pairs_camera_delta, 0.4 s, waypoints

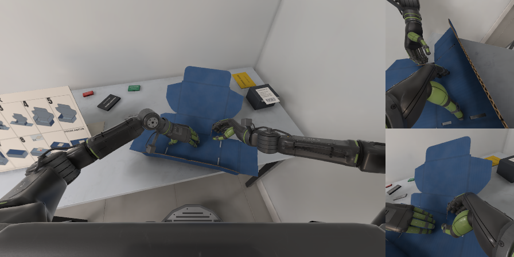R 99 19 645, -77 33 55, 13 -76 64, 37, tips 15 21 124, 21 72 125, 4 73 125, -13 73 122, -27 75 109. L -42 72 685, 5 44 89, -100 -5 8, 96, tips 16 15 121, 20 -103 125, 4 -107 125, -13 -107 122, -28 -104 102. Base. Head 0 55. Camera 1417, 0 -57 -82

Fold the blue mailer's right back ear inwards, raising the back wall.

R: position x=+2 y=+0 z=+0 rotation rx=+0.1 ry=+0.3 rz=+0.2 thumb thumb_x=+0 thumb_y=+0 thumb_z=+0 index index_x=+0 index_y=+0 index_z=+0 middle middle_x=-1 middle_y=+0 middle_z=+0 ring ring_x=+0 ring_y=+0 ring_z=+0 little little_x=+0 little_y=+0 little_z=+0 | L: position x=-2 y=+7 z=+6 rotation rx=-0.3 ry=-1.5 rz=+1.0 thumb thumb_x=-1 thumb_y=+1 thumb_z=-1 index index_x=+0 index_y=+7 index_z=+2 middle middle_x=+1 middle_y=+2 middle_z=+1 ring ring_x=+0 ring_y=+0 ring_z=+0 little little_x=+0 little_y=+0 little_z=+0 | base forward=-1 left=-1 turn_left=+0.0
